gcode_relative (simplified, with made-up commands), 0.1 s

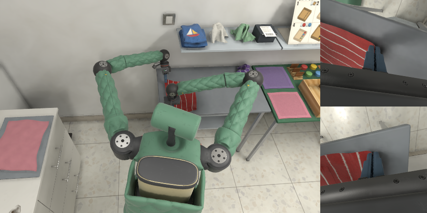R 555 25 749, 1 -4 -100, -23 97 -4, 2. L 811 99 764, -40 -17 -90, 88 20 -42, 2. Base. Camera -488 7 2120, 61 6 -79, 14 -99 3

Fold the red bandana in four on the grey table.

T1 G91 G1 X-3.1 Y5.0 Z11.6 A-0.8 B-0.4 C-0.2 S3.6
T2 G91 G1 X-1.5 Y2.6 Z10.1 A1.0 B0.1 C-0.4 S3.7
